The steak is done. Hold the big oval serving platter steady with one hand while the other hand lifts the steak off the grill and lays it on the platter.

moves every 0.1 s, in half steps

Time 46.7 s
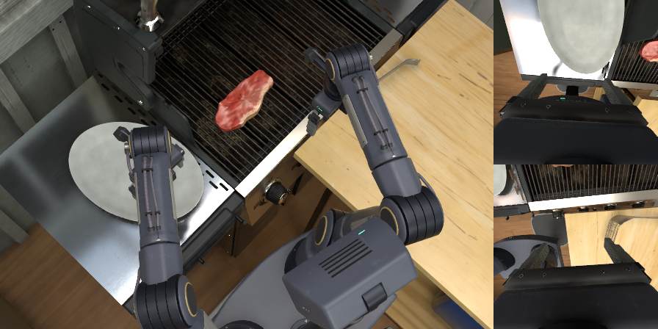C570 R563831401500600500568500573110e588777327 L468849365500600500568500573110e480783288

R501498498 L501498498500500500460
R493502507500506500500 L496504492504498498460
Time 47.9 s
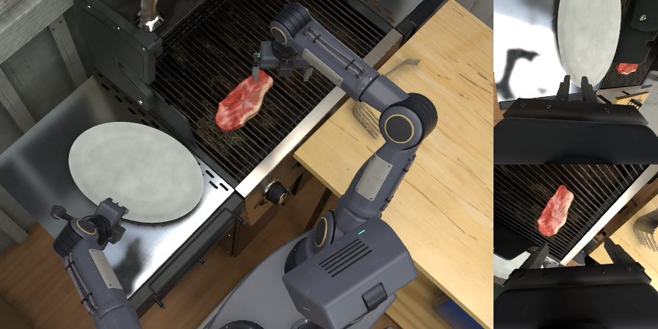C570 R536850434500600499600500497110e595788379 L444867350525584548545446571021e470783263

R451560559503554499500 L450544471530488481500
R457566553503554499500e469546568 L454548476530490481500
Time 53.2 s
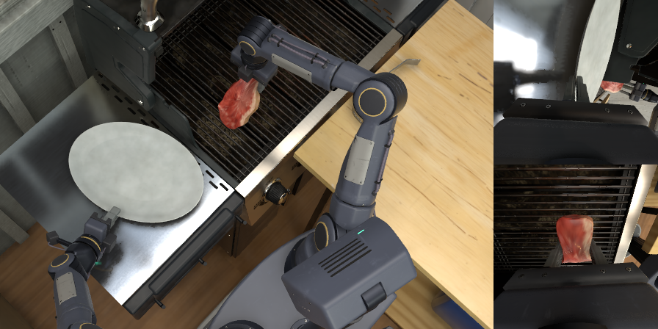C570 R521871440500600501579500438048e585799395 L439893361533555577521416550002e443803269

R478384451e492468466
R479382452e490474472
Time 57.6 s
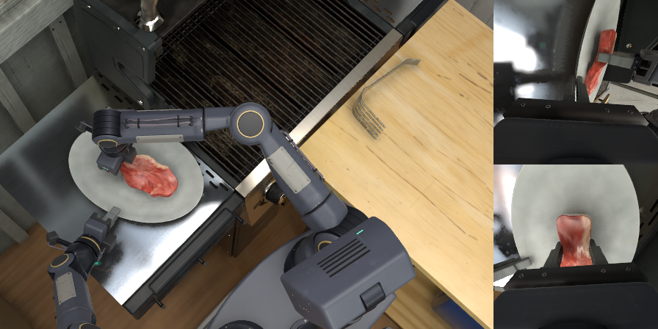C570 R440892391501600499539501592049e518831394 L438893361533554577521416550002e443803269

R484522506
R491516503
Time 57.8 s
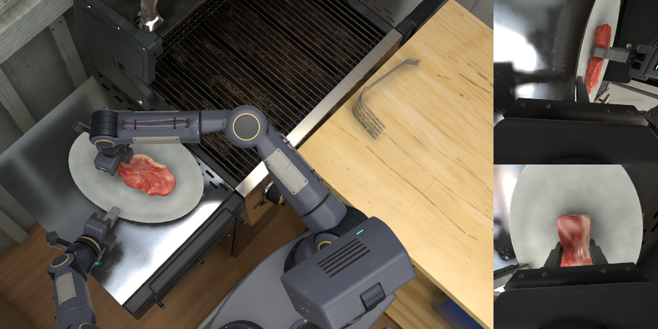C570 R438894391501600499539501592049e517833393 L438893361533554577521416550002e443803269

R494510501
R499504502
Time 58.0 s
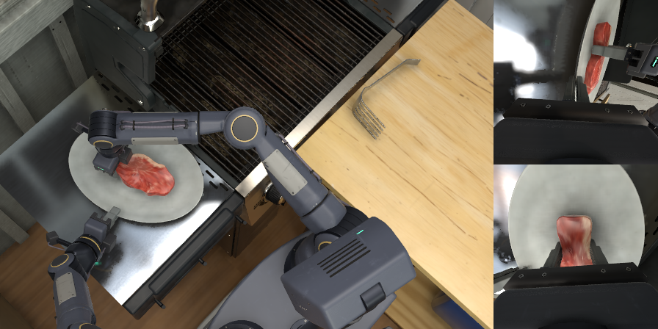C570 R438895392500600499539501592049e516834393 L438893361533554577521416550002e443803269

hold
hold
R501500498500500500540
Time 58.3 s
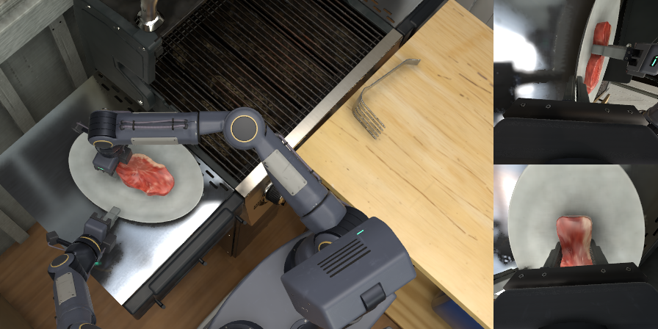C570 R438895392500600499539501592049e516834393 L438893361533554577521416550002e443803269

R501502498502500501540
R500502500502500501540
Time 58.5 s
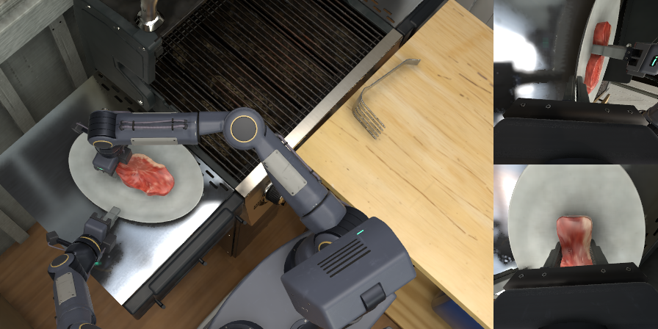C570 R437896392500600499539501592049e516834393 L438893361533554577521416550002e443803269

R502500501500500500540
R503500499500500500539
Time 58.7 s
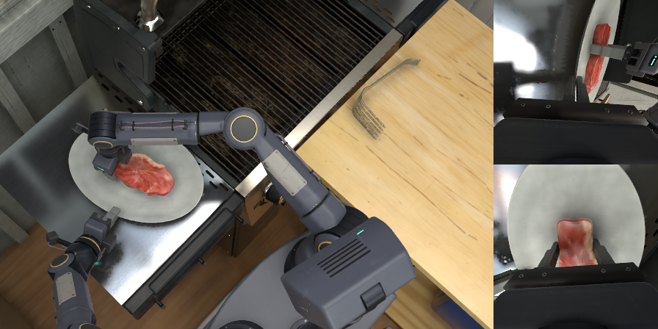C570 R437896392500600499539500592071e516834393 L438893361533554577521416550002e443803269

hold
hold
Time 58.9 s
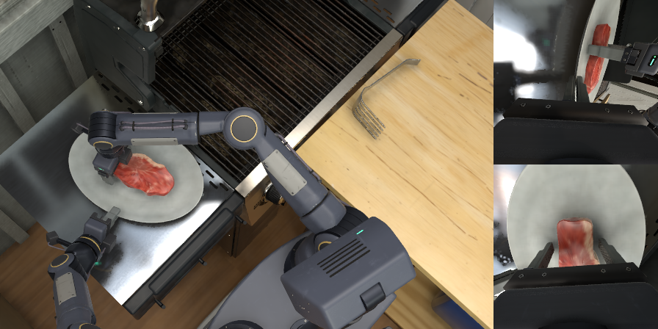C570 R437896392500600500539500592089e516834393 L438893361533554577521416550002e443803269

hold
hold
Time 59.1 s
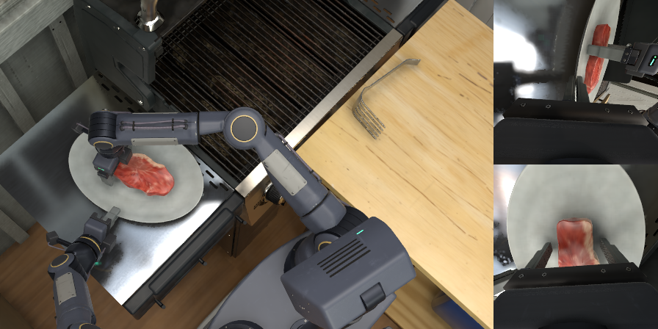C570 R437896392500600500539500592096e516834393 L438893361533554577521416550002e443803269

R501484498e497502498
R501466498e496496495
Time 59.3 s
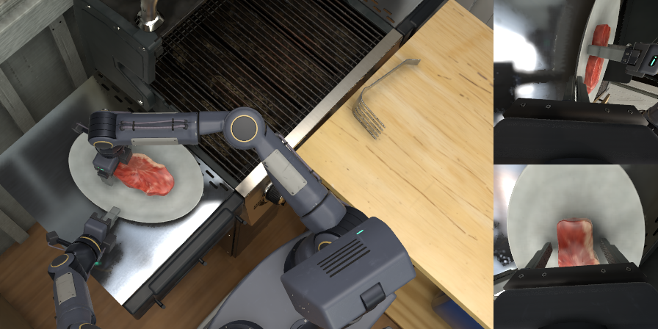C570 R437895392500600500539500592096e516834393 L438893361533554577521416550002e443803269

R504440498e497482491
R506418494
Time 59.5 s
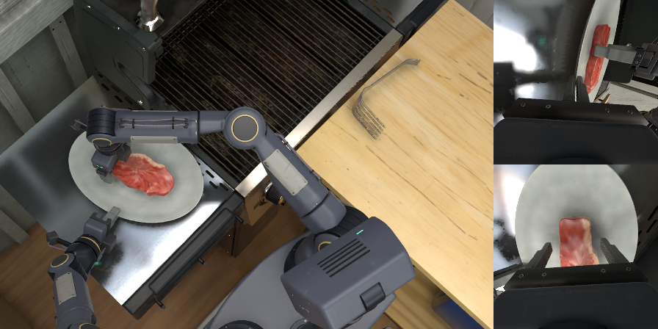C570 R438889392500600500539500592096e516832392 L438893361533554577521416550002e443803269

R510406492
R513404487
